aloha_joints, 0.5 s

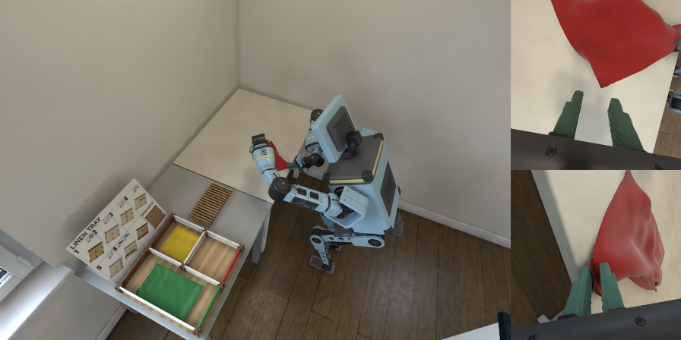R joints 129 18 -106 134 39 -98 26, 460 -43 822, 74 2 -67, 67 2 74, 12. L joints 138 23 -92 72 -71 84 -41, 620 87 939, 4 -26 -97, -100 0 -4, 33. Torso joints 286. Base. Camera 183 1139 2191, 26 -59 -77, -89 -45 4
[2.413, 0.399, -1.602, 1.256, -1.239, 1.472, -0.711, 0.30, 2.245, 0.319, -1.849, 2.334, 0.687, -1.710, 0.457, 0.11, 0.286, 0.000, 0.000, 0.000]

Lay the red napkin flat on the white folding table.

[2.413, 0.399, -1.602, 1.256, -1.239, 1.472, -0.711, 0.29, 2.231, 0.300, -1.882, 2.352, 0.630, -1.748, 0.489, 0.00, 0.286, 0.000, 0.000, 0.000]
